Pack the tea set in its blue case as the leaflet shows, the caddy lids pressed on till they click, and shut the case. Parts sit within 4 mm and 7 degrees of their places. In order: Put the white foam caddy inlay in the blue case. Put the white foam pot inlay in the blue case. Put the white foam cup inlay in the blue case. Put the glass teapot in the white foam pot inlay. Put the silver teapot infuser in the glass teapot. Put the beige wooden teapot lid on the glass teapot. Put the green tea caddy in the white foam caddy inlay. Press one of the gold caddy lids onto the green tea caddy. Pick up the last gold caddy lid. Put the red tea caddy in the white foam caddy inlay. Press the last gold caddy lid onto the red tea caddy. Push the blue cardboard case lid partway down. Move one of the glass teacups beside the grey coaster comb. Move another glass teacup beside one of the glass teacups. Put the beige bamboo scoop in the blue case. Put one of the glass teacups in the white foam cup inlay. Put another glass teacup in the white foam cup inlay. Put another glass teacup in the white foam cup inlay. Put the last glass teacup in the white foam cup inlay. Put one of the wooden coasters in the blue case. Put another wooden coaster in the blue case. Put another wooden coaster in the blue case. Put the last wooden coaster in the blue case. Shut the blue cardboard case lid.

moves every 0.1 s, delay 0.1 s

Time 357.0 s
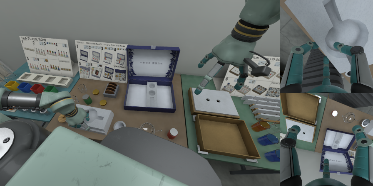C552 R565571316500600500407500537142t500418647i571541647m429541647e619526272 L423654309500600500521500598045t500530646i526485647m473485646e368557286 E522552

Lt500496500i496503500m503502500
Lt500496500i496503500m503502500
Lt500496500i496502500m503502500
Lt500496500i496502500m503502500
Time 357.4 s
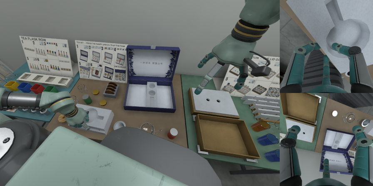C552 R565571316500600500407500537142t500418647i571541647m429541647e619526272 L423654309500600500521500598036t500525646i521488647m477487646e368557286 E522552

Lt500496500i496502500m503502500
Lt500496500i496503500m503502500
Lt500496501i496503500m503502501
Lt500496501i495503500m503502501
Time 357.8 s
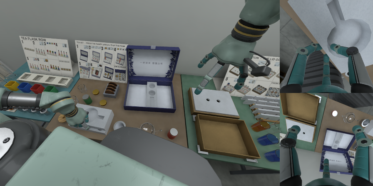C552 R565571316500600500407500537142t500418647i571541647m429541647e619526272 L423654309500600500521500598026t500520646i517490647m480489646e368557286 E522552

Lt500495500i495503500m504502500
Lt500494500i495503500m505503500
Lt500498500i495503500m505503500
Li494504499m505502500
